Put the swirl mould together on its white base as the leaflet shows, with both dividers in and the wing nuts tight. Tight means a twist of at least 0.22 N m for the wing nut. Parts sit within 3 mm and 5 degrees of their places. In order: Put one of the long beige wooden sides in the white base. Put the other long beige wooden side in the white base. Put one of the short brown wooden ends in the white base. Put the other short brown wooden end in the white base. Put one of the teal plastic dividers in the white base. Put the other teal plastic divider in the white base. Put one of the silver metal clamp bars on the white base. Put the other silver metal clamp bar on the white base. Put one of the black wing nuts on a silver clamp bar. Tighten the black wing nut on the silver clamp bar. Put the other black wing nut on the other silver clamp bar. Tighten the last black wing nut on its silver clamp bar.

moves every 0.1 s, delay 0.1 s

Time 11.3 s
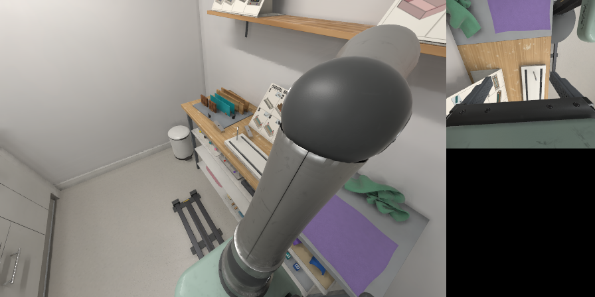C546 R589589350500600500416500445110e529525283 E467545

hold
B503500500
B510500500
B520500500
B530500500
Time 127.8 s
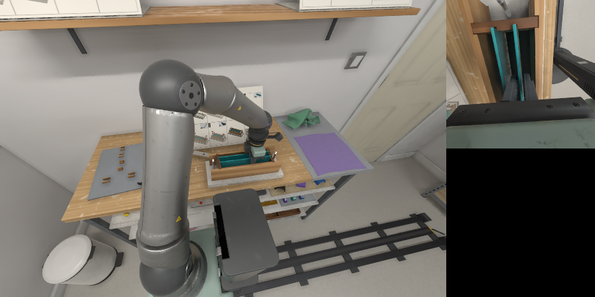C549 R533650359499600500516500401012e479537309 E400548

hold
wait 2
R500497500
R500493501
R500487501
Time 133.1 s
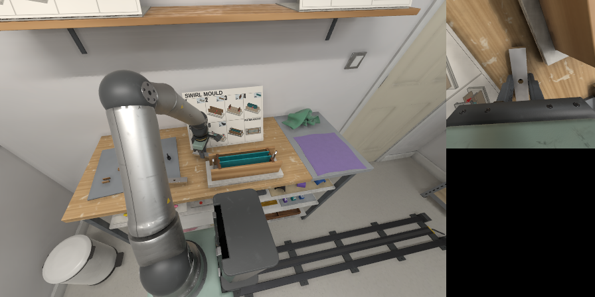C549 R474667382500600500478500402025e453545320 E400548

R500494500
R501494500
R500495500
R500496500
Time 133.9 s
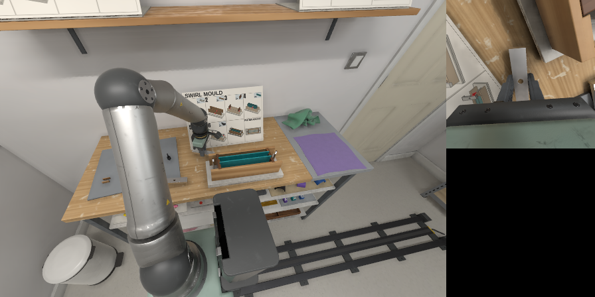C549 R474663382500600500478500402025e453544318 E400548

R500498500
R500495500
R499490500
R499486499
R500481500
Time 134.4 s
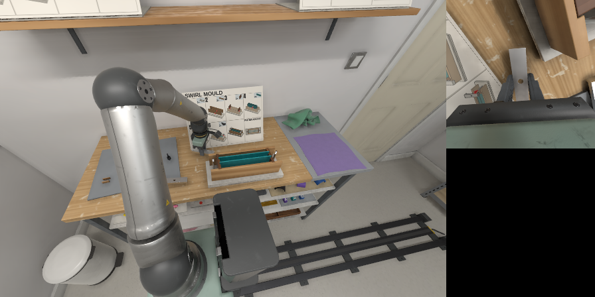C549 R474661382499600500478500402025e453543317 E400548

R501476500
R500472500
R499468501
R499464501
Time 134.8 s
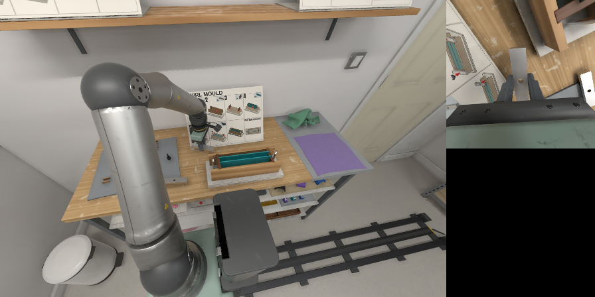C549 R474650382500600501478500402025e454539311 E400548

R500461499499501500500
R502464495500505500500
R505471492500509500500
R507481489500513500500
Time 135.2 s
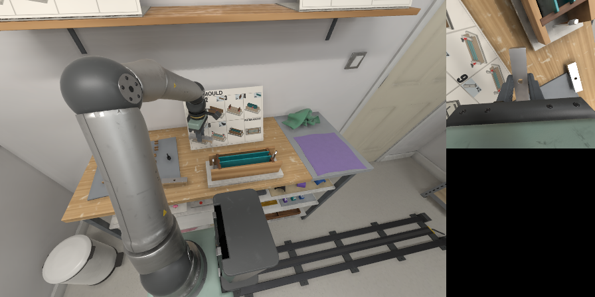C549 R474634382500600500475500403025e455534303 E400548

R507490487499516500500
R507497486499517500500
R508500486500517500500
R507500486500517500500
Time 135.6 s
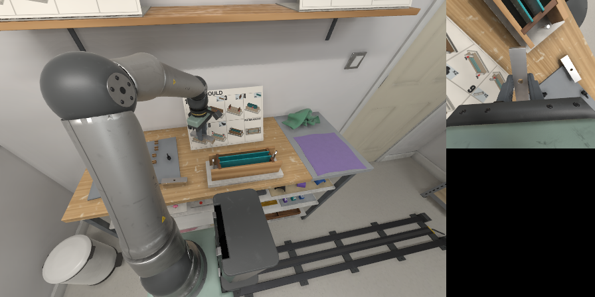C549 R477629376500600500453500412025e457531297 E400548

R507500486500517500500
R508500486500517500500
R508500486500517500500
R507500486500516500500
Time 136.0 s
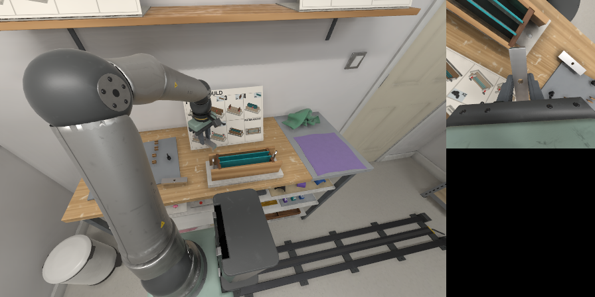C549 R480629370500600500431500427025e458529292 E400548

R508500486499516500500
R508499486499517500500
R507500486500517500500
R507501486500517500500
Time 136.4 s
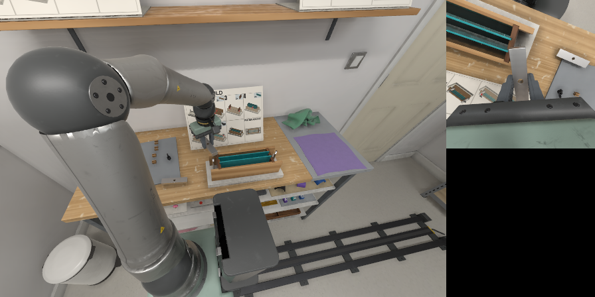C549 R484629363500600500415500448025e460527288 E400548

R507501486500516500500
R507501487500515500500
R507502488500514500500
R505507491500512500500
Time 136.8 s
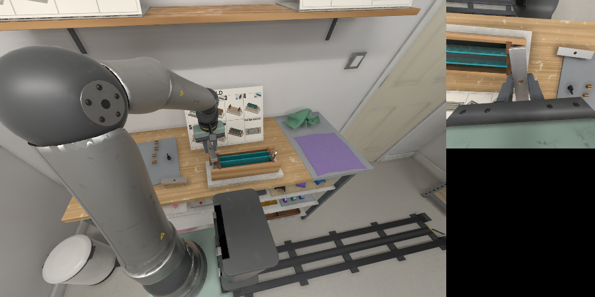C549 R487629357500600501404500471025e462526283 E400548

R503512493500508500500
R501515496500504500500
R500514499
R500510500
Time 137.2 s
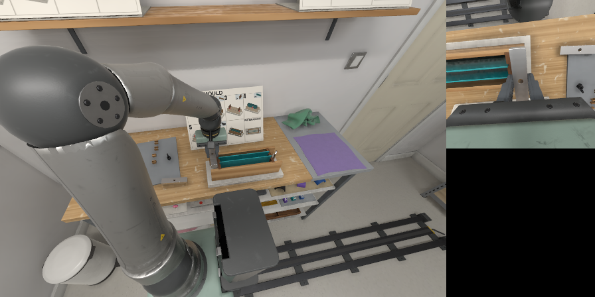C549 R489634354500600501401500484025e462526284 E400548

R500506500
hold
R500500500
hold
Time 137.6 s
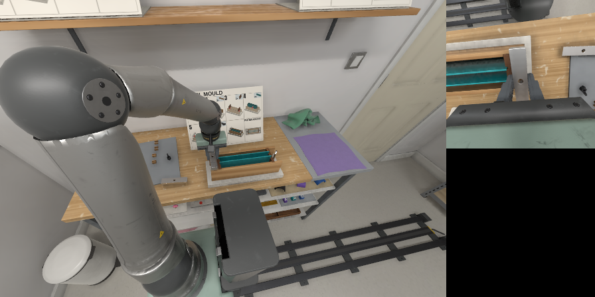C549 R489638354500600501401500484025e461526286 E400548

hold
hold
R500500500
R500501500
R500502500
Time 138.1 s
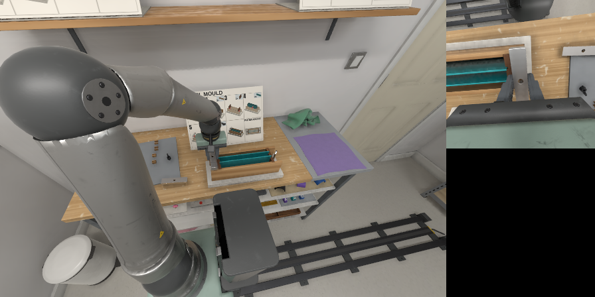C549 R489638354500600501401500483025e461526286 E400548

R500502500
R500502500
R500502500
R499502500
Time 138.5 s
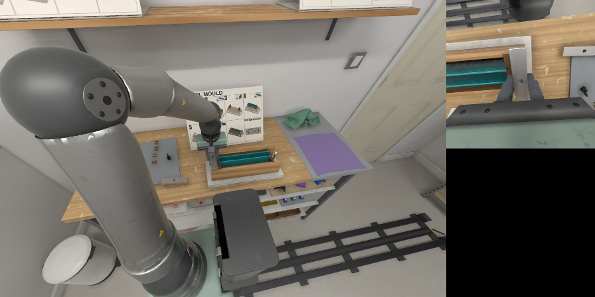C549 R489639354500600501401500483025e460527286 E400548

hold
hold
R500501500
hold
R500502500
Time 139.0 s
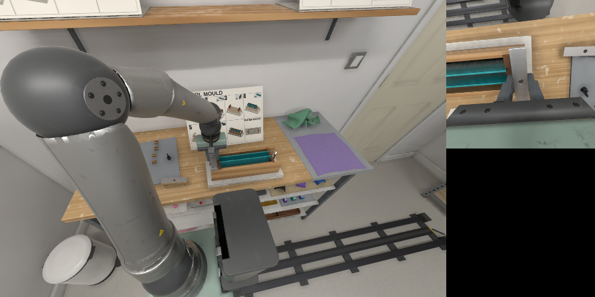C549 R489639354500600501401500483025e460527287 E400548

R500503500
R500503500
R500503500
R500503500
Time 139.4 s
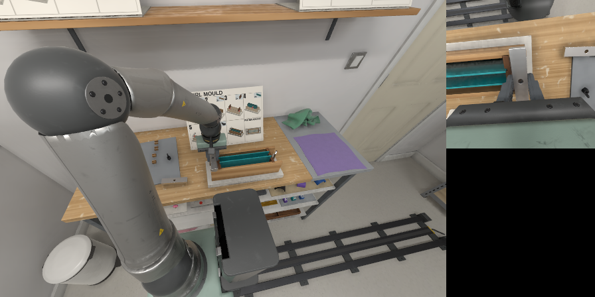C549 R489641354500600501401500483025e460527288 E400548

R500503500
R500502500
R500501500
hold
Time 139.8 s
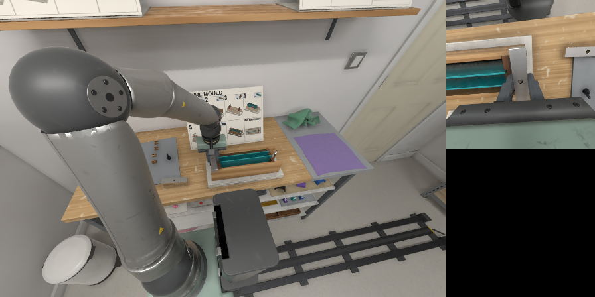C549 R489642354500600501401500483025e459527289 E400548

R500500500
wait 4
R501501500
R501502500
R500502500
R499502499
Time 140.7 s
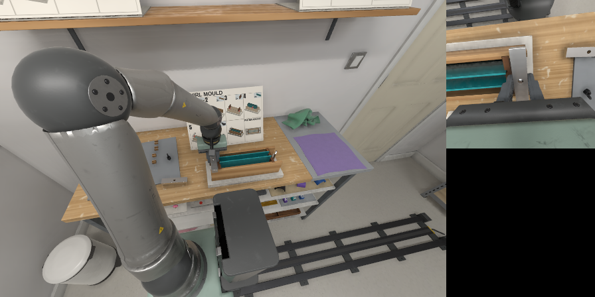C549 R489643354500600501401500483025e459528290 E400548

R500501499
hold
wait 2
R500501500
R500502500
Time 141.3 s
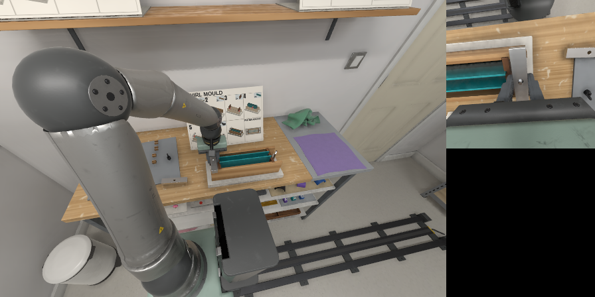C549 R489643354500600501401500483025e459528290 E400548

R500503500
R500502501
R500502501
R500502500
